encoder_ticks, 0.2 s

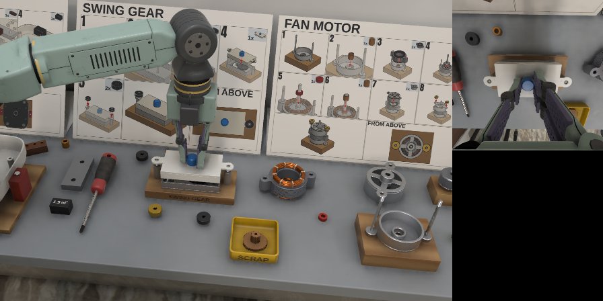R joints 3 105 88 75 76 95 -69, 673 -400 87, 0 0 -100, -17 -99 0, 20. Torso joints 577. Camera -65 -363 686, 78 -11 -62, -10 -99 5
2085,3244,3053,2900,2910,3132,1260,20,577

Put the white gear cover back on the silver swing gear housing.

2082,3240,3056,2906,2913,3128,1258,14,577
